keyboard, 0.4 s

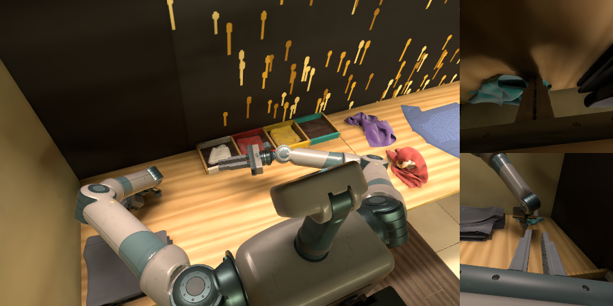R -43 904 771, -98 16 -8, -8 -1 100, 19. L -507 1077 650, -72 64 -26, 33 -1 -94, 2. Base. Camera 1097, -1 73 68, 100 1 0

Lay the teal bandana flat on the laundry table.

R> d3 r3 s6 q1 L> z2
